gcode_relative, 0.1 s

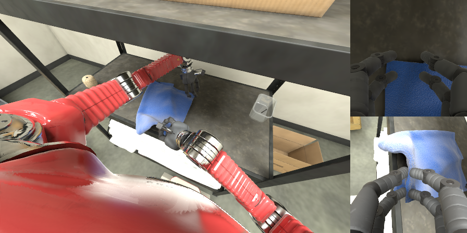R 297 169 998, 38 66 -65, 90 -9 42, 0, tips 19 -6 148, 18 9 145, -18 6 143, -18 -9 147. L 636 156 913, 0 -36 -93, -99 -10 4, 35, tips 19 25 146, 18 -26 147, -18 -26 147, -18 26 147. Head 25 54. Camera 86 30 1435, 53 24 -81, 42 -91 0

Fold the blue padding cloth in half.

T2 G91 G1 X2.8 Y-0.6 Z-1.0 A0.1 B-0.4 C-1.5 S35.4
